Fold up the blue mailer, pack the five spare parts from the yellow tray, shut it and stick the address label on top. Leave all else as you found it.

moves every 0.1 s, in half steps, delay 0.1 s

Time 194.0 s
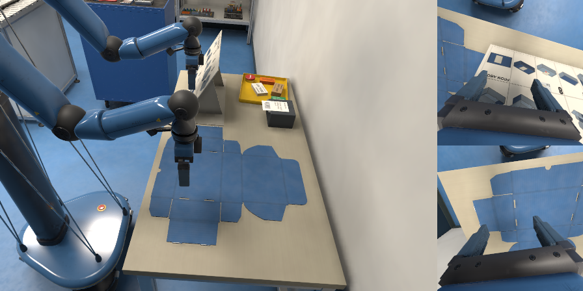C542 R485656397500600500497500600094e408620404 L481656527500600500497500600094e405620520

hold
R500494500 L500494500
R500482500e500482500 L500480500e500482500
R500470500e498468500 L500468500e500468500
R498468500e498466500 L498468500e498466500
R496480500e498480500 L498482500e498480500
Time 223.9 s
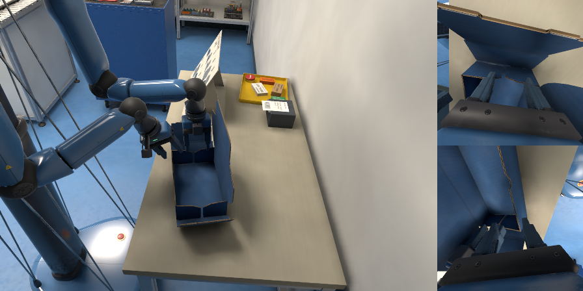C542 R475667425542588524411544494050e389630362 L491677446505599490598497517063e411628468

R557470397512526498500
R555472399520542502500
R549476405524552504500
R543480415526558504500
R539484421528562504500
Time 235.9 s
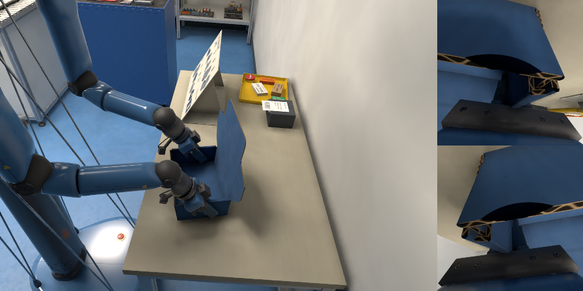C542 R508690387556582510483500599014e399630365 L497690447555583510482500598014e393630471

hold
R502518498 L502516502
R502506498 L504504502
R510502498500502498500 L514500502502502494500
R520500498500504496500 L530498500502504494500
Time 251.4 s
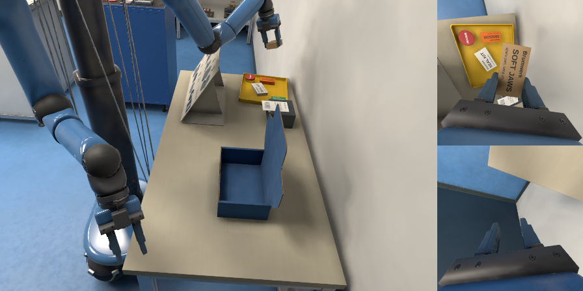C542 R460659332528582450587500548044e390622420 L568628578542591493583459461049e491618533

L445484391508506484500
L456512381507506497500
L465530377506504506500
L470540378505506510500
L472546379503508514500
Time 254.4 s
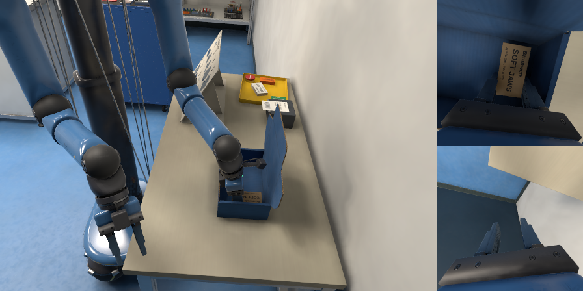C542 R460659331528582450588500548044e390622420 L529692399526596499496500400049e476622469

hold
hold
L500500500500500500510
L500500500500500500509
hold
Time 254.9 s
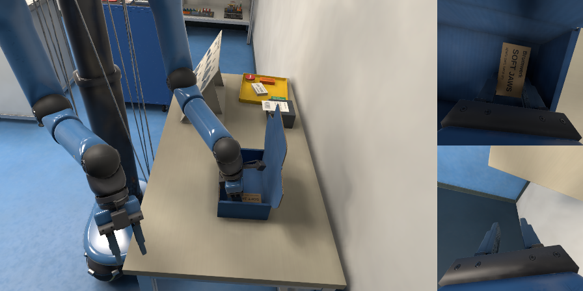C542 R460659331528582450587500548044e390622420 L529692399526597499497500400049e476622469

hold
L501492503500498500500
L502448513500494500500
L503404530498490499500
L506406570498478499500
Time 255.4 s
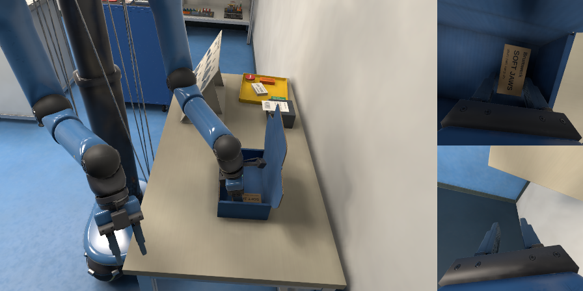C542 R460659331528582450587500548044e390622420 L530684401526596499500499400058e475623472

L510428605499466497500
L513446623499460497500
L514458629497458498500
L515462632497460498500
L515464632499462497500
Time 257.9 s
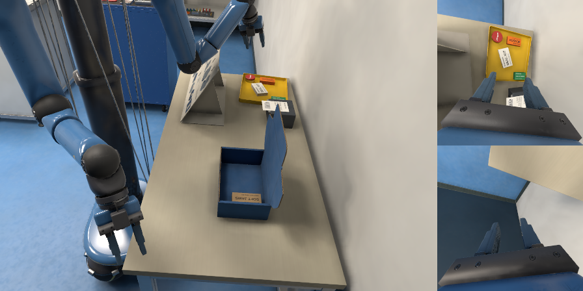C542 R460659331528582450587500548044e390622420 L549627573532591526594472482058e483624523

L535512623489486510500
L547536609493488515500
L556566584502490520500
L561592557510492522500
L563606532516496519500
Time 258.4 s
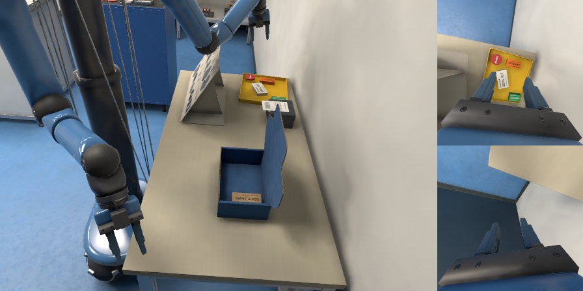C542 R460659332528582450587500548044e390622420 L561638601517596524599484495058e498612538

L557614514521500515500
L549618500523504512500
L543618491523506509500
L531614488518508504500
L519600488513508501500
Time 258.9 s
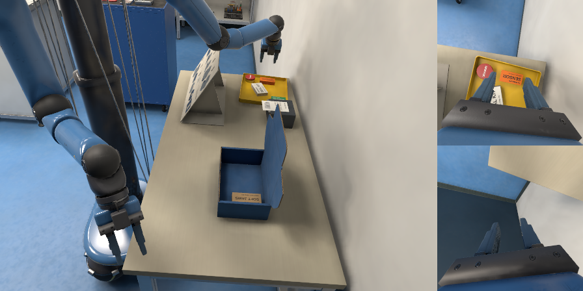C542 R460659331528582450587500548044e390622420 L575669603505591541600499492058e507609535

L508560491507506500500
hold
hold
hold
hold
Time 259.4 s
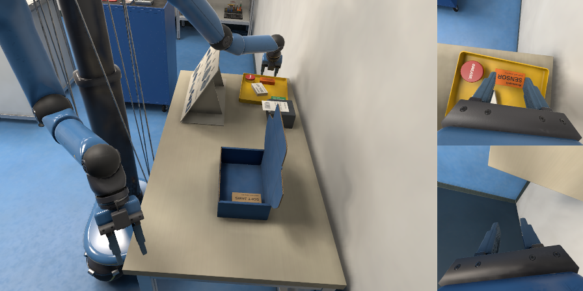C542 R460659331528582450587500548044e390622420 L577680602506589545599499488058e508608534

hold
L501502498
L501502498
hold
hold
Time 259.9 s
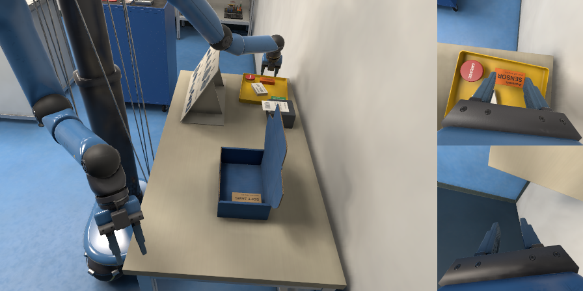C542 R460659331528582450587500548044e390622420 L577680602506589545599499488058e508608534

L500500500500500500535
hold
hold
hold
hold
hold
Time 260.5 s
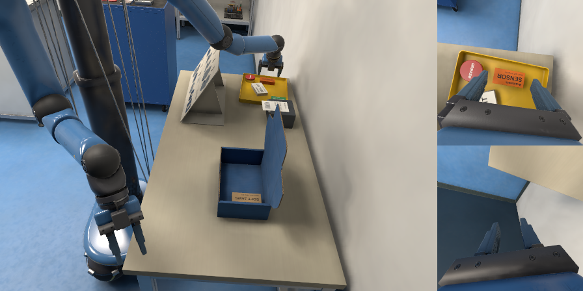C542 R460659331528582450587500548044e390622420 L577680602506589545599499488093e508608534

hold
L501502503504500500500
L502504504507500500500
L503508502507500500500
L502516501506502499500
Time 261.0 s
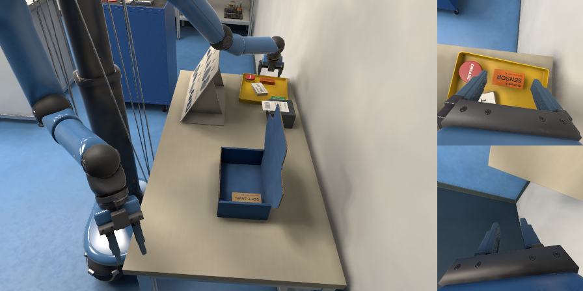C542 R460659331528582450587500548044e390622420 L577681602506587548599500488093e508608533

L502528501
L500540500
L502536501
L500528500
L500514500
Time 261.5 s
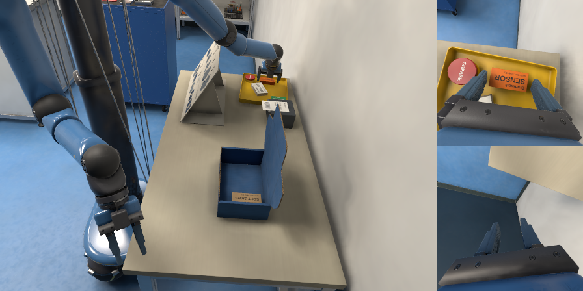C542 R460659331528582450587500548044e390622420 L577690603507587549599500487093e513603536

hold
hold
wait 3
L500500500500500500460
L500500500500500500460
L500500500500500500460
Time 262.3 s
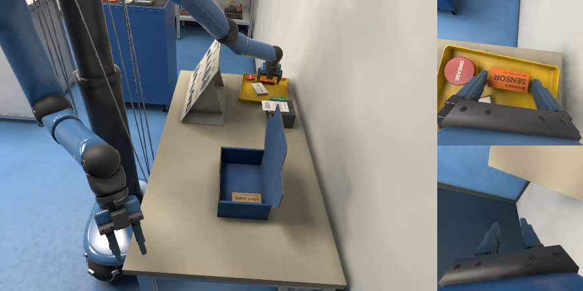C542 R460659331528582450587500548044e390622420 L577691602507587549599499487093e513603536

hold
L500498500500500500460
L500498500500500500490
L499482502500498500490
L496454502497496501490
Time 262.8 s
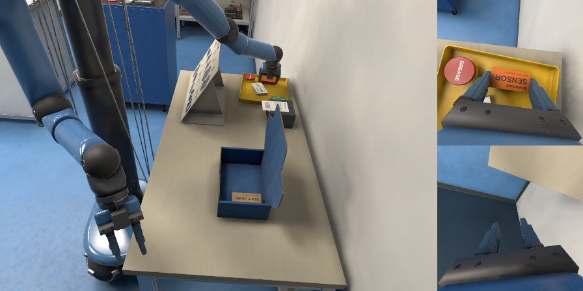C542 R460659331528582450587500548044e390622420 L578689603507587549599499488079e512604536

L492430502494496501500
L478408505488490500500
L466388509481484500500
L457378509476482497500
L449378506476482492500
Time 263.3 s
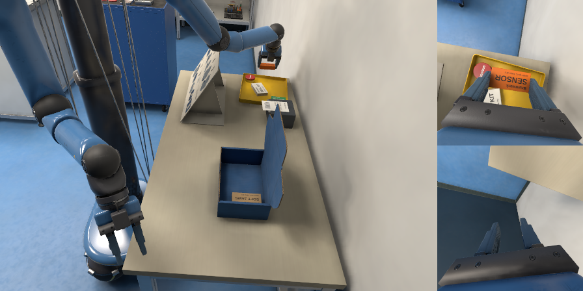C542 R460659331528582450588500548044e390622420 L571663604503593538600497498079e504610535

L442382499480482490500
L439384493484484488500
L433388482492484483500
L428396467499484478500
L429412447510484476500
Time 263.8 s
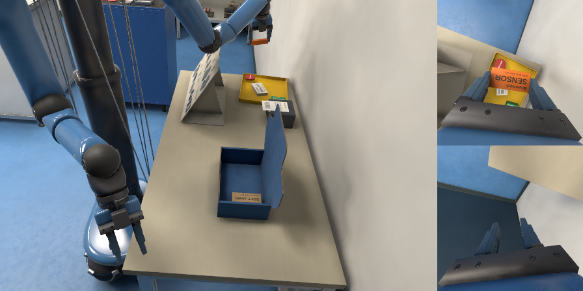C542 R460659332528582450588500548044e390622420 L554632600514595529597481514079e494615535

L432430423519484477500
L443452401522486480500
L455472387522486483500
L467488378519488488500
L475498374514492492500
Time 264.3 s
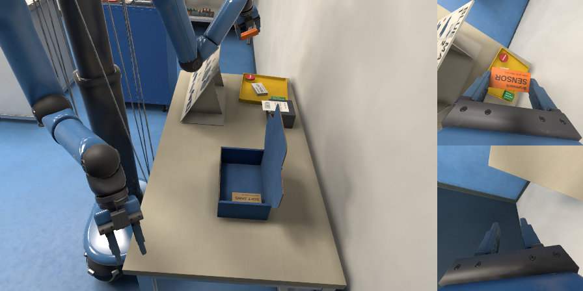C542 R460659331528582450588500548044e390622420 L539620572525583549590461520079e476627514

L487508372509498494500
L497514371508502495500
L509520371506508499500
L518528372503512502500
L524538374501518506500
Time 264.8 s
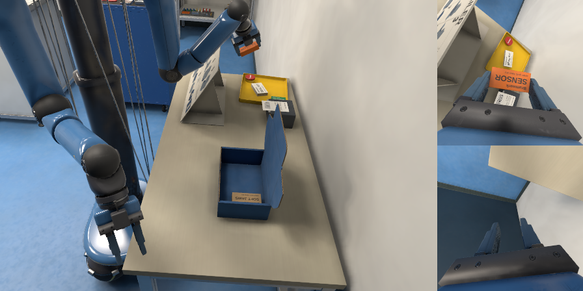C542 R460659331528582450588500548044e390622420 L539624537530579554589457514079e462630502

L529544374501524510500
L525552372494532513500
L519558371489540514500
L505562371480544518500
L491564370470546522500
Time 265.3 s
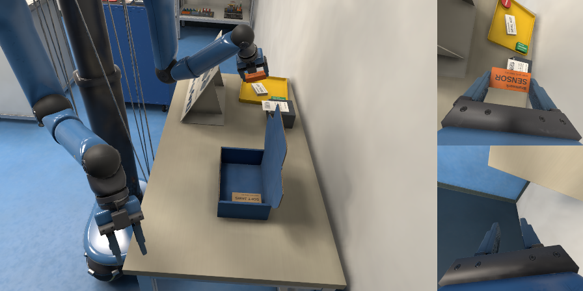C542 R460659331528582450588500548044e390622420 L544638502534586538594468487079e460630502

L477562370464546525500
L466560368462542528500
L461556370466534528500
L461554370470524529500
L470552371481512526500
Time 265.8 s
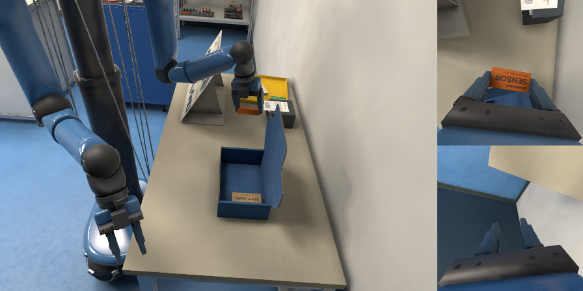C542 R460659332528582450588500548044e390622420 L536654466518598500591483462079e461630501

L479550374494502522500
L489554378508490517500
L498558386521478511500
L503560412535470505500
L503558443544466497500
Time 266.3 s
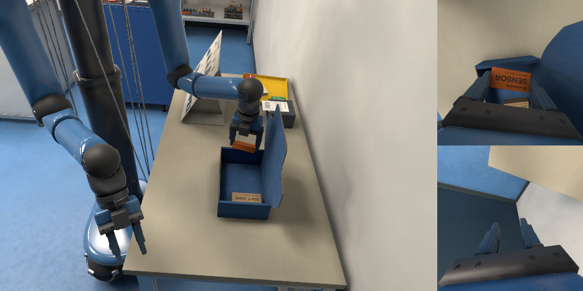C542 R460659331528582450588500548044e390622420 L533670436503599514597501474079e476626484

L502558471547466492500
L500556493546472491500
L499558506539478494500
L497560508522488495500
L500558504504498498500
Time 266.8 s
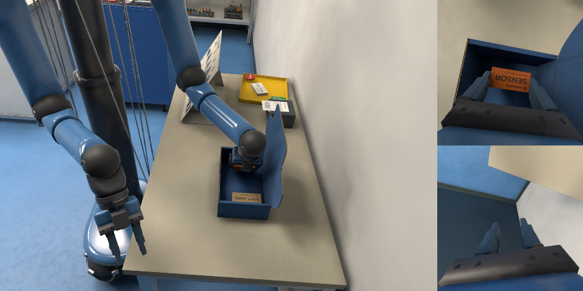C542 R460659331528582450588500548044e390622420 L533686434501586551600500498079e485618466

L499536502
hold
hold
L500500500
hold
L500500500500500500510
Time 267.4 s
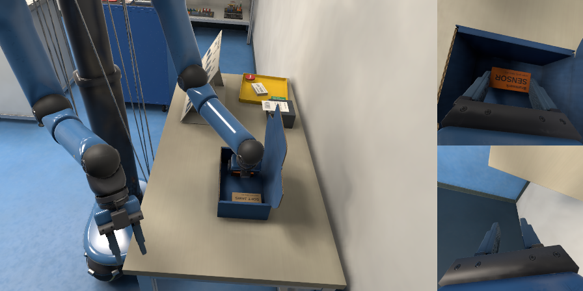C542 R460659331528582450587500548044e390622420 L533691434502587550600499497079e486617466

L500500500500500500509
hold
hold
L500490500
L500444500
L500402500494500499500
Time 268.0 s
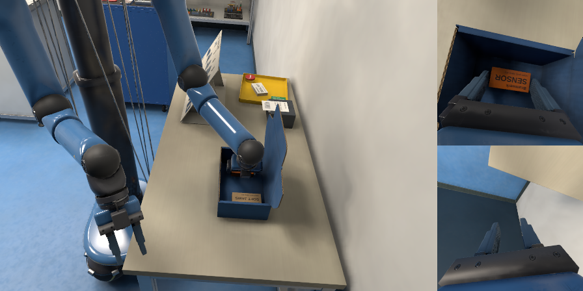C542 R460659331528582450588500548044e390622420 L533689434502587550600500497088e485618467

L494414501472494499500
L490444508451488500500
L488456538447482498500
L488454568451476496500
L495454591461474490500
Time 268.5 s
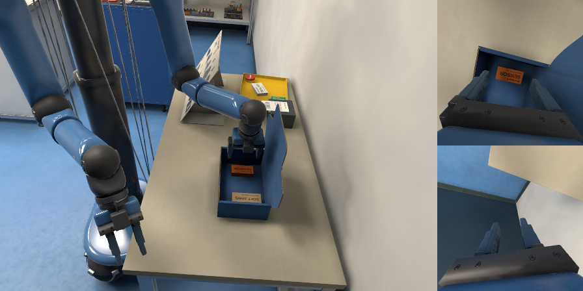C542 R460659331528582450587500548044e390622420 L531670439501599517600498508088e474627487

L507452610478478482500
L521450619492482479500
L531452621500482477500
L538452620506484478500
L545452622510486480500
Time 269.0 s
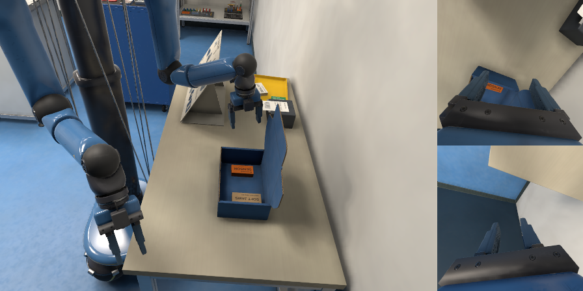C542 R460659331528582450587500548044e390622420 L536656469517598504595482528088e460630501

L546452623511486483500
L544452623511486486500
L541450624508488486500
L536450624508488486500
L531452625506488487500
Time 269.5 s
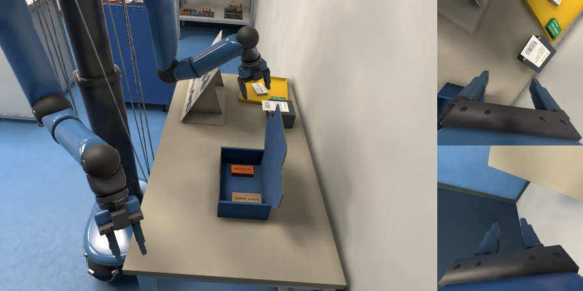C542 R460659331528582450587500548044e390622420 L548643503530594514587467537088e463630502

L526452625503490488500
L523454627502492489500
L520456628500494488500
L516460630497498489500
L515466632496500491500
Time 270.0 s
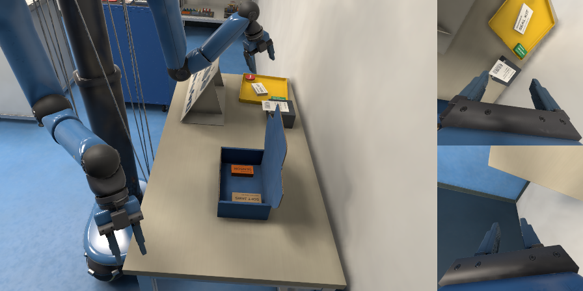C542 R460659331528582450587500548044e390622420 L554630537539591516580458542088e474628509

L516472630495502492500
L516480630494504494500
L520494628493508500500
L525512623488512509500
L527542604486514519500
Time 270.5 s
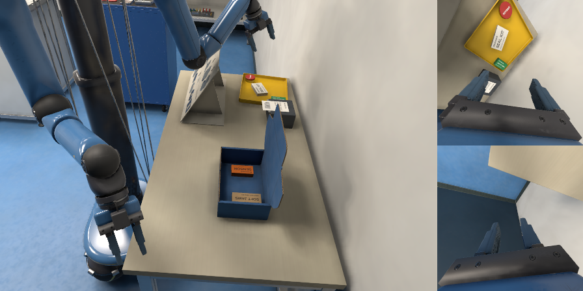C542 R460659331528582450587500548044e390622420 L559626572542591507581459541088e488621529

L526576572484514530500
L522602540483516534500
L517620515483518532500
L508628498482518524500
L500630488482516517500
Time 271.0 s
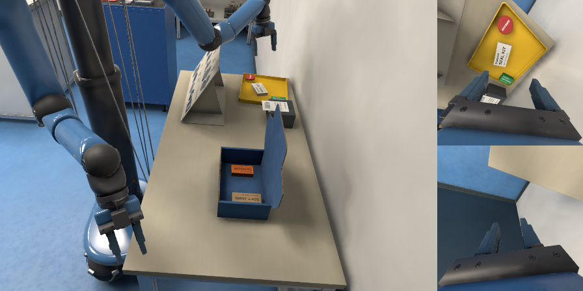C542 R460659332528582450587500548044e390622420 L564651586515598486594490532088e499610541

L496626483485512512500
L493616484490508505500
L493588489494506501500
L497542493
L499510497
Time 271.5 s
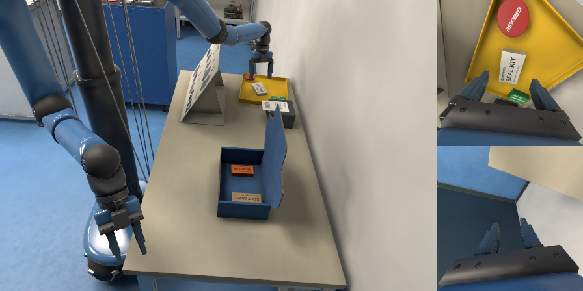C542 R460659332528582450587500548044e390622420 L563680583506596474597500523088e503606544

hold
hold
hold
L502528501500498500484
L503552502500496500500
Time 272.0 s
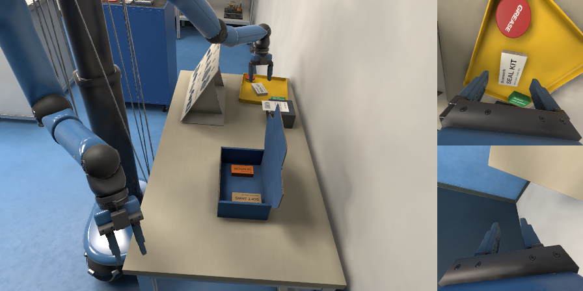C542 R460659331528582450588500548044e390622420 L563681583507597475597500524088e503605545

L503550502
L502538501
L500520500
hold
hold
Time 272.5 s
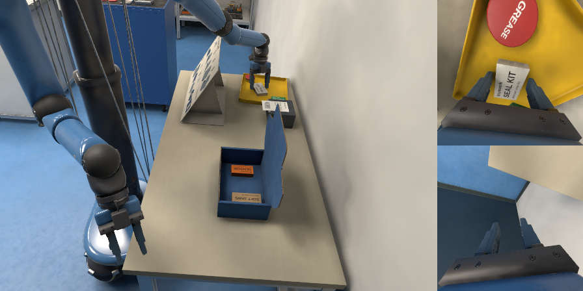C542 R460659332528582450587500548044e390622420 L564692583507596475597500525072e508599549

hold
hold
hold
L499500502500500500460
L499500502500500500460
L500500500500500500460
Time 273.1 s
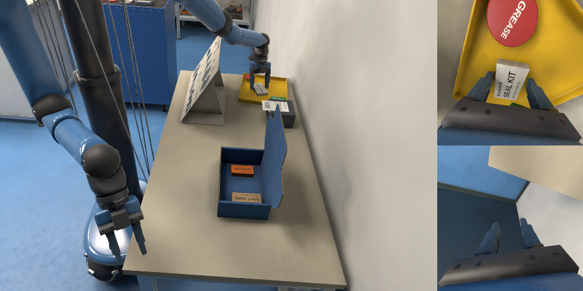C542 R460659331528582450587500548044e390622420 L564692583507597475597500525072e508599549

hold
L500500500500500500460
L500500500500500500490
L502482501500498500490
L503454502500496500490
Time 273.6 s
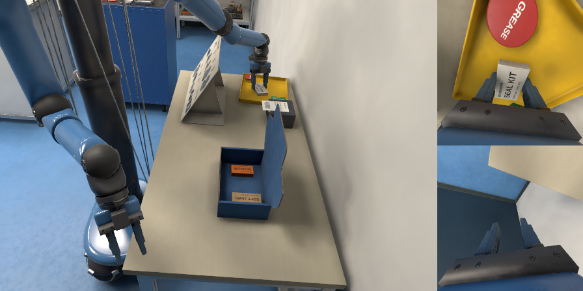C542 R460659331528582450587500548044e390622420 L564691583507597475597500525054e507600548

L504432500502496501490
L509406501504486500500
L516382501506470499500
L517370499503460495500
L513366494502456489500
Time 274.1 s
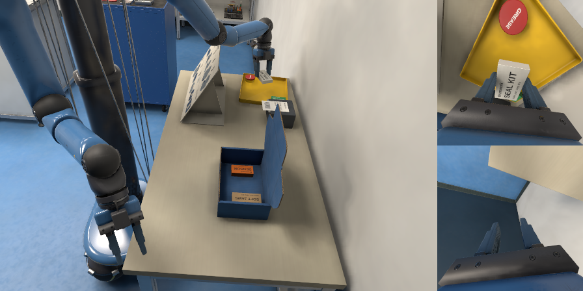C542 R460659331528582450588500548044e390622420 L567666584512597480591497541054e500609541

L506366487497452482500
L499368478493452477500
L489376460492452471500
L480390438489454468500
L470424411492460474500
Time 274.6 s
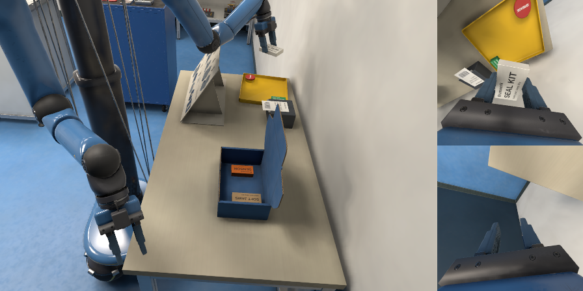C542 R460659332528582450588500548044e390622420 L567631577539591489561483577054e491618534

L465462389496466483500
L466494376499470494500
L467514374502476504500
L466526376504482509500
L463534378503484511500
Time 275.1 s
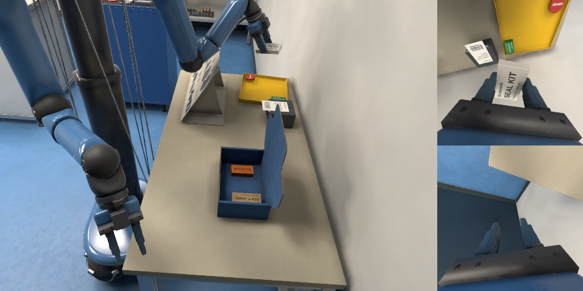C542 R460659331528582450588500548044e390622420 L557626545548588502535478591054e476628512

L462542380502486513500
L462546380500490514500
L462548380499492516500
L461552381497492517500
L461556381494494517500
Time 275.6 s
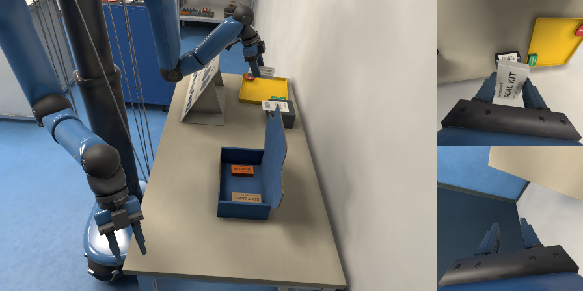C542 R460659331528582450588500548044e390622420 L547638512535593509527481594054e460630502

L462558382492496516500
L462558382492496516500
L462558380491496518500
L463556378491496518500
L465554377491496518500
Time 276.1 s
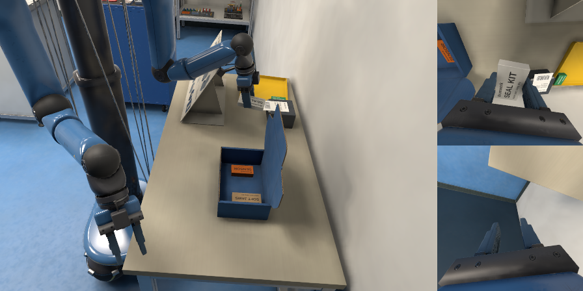C542 R460659331528582450588500548044e390622420 L536653480520598505524490596054e457630502

L471548376494494517500
L476542375499490513500
L486538371501488506500
L497534369501488498500
L505538371497486489500
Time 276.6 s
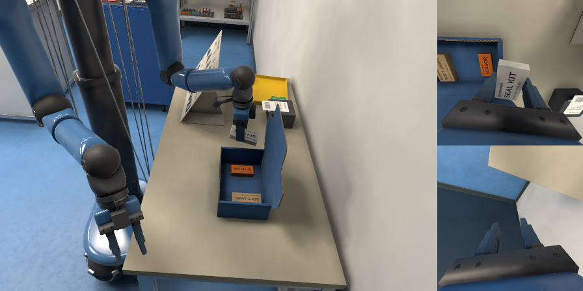C542 R460659331528582450588500548044e390622420 L530666446510599506516492598054e469629492

L509548376493484481500
L509570395488486478500
L507588417482490480500
L504588451487494487500
L502572482
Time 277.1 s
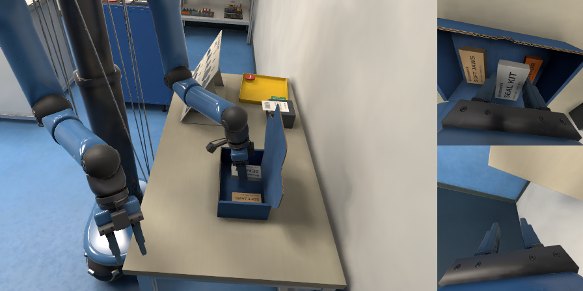C542 R460659331528582450588500548044e390622420 L532684418525597501503499600054e471627483

L499544497
L500516500
L500502500
hold
hold
hold
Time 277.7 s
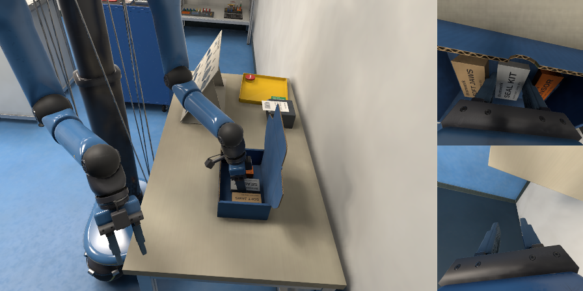C542 R460659331528582450587500548044e390622420 L532692417526597499503500600054e472627483

L500500500500500500510
L500500500500500500509
hold
hold
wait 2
L499480502
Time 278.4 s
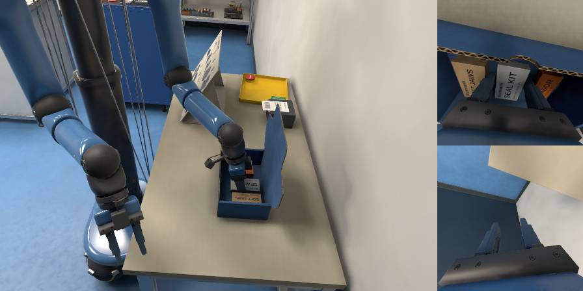C542 R460659331528582450587500548044e390622420 L533692417526597499503500600063e472627482

L499428502
L498392515502494501500
L492392547504482505500
L490410581505470508500
L490430604504460505500
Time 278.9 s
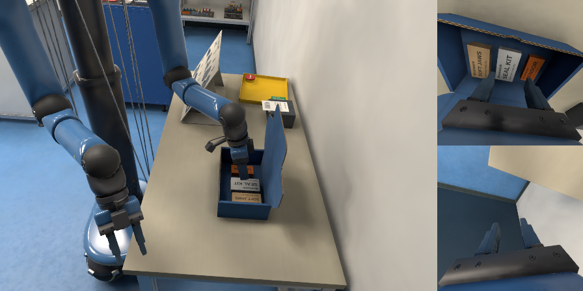C542 R460659331528582450587500548044e390622420 L531670424524597503494499600063e470628486

L493446618503456502500
L497458623498454499500
L500464625495452492500
L504466627496452488500
L506466626495452485500
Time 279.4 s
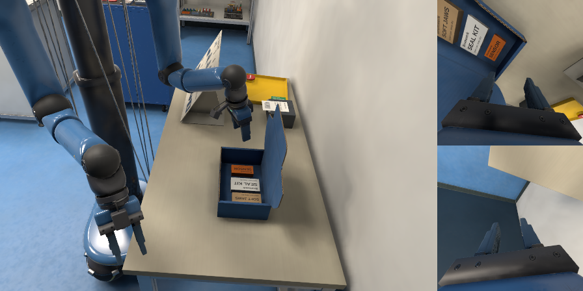C542 R460659331528582450587500548044e390622420 L530657456523597510454502589063e460630501

L506464626496450483500
L508460627499448483500
L511456627504446482500
L512454625508444479500
L512452625511444479500
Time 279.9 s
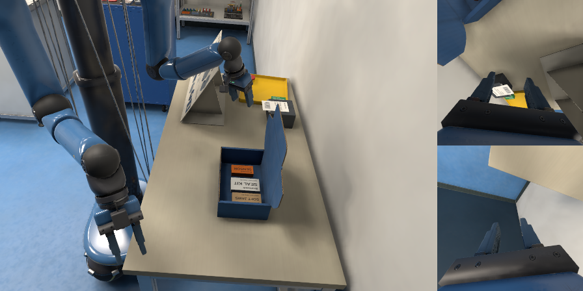C542 R460659331528582450587500548044e390622420 L532646490531593521419514557063e449629506

L508450627513450482500
L501452628511458486500
L492458627508466491500
L485466627506476499500
L484474629503482502500
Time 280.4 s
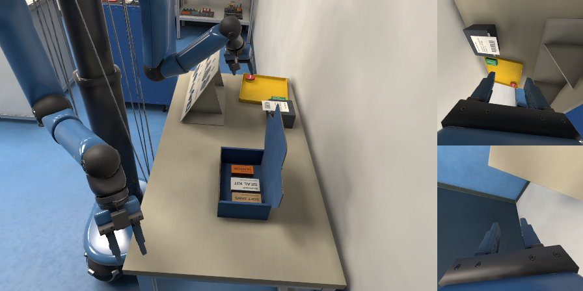C542 R460659331528582450587500548044e390622420 L532634524530587540405522524063e450630502

L488484629502486504500
L495490629501488506500
L503494629500486507500
L512496629499484506500
L520496628498482503500
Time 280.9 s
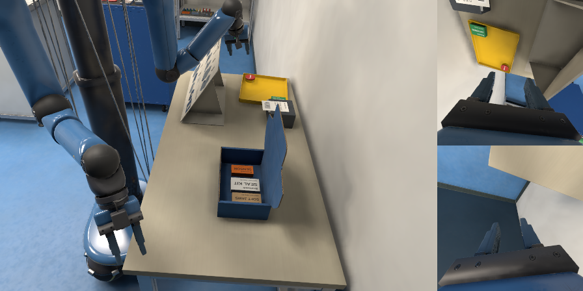C542 R460659331528582450587500548044e390622420 L531631559520588543402517511063e466629507

L528496626494482501500
L534492624491480499500
L538492620488476500500
L544500615483470501500
L544522596480462506500
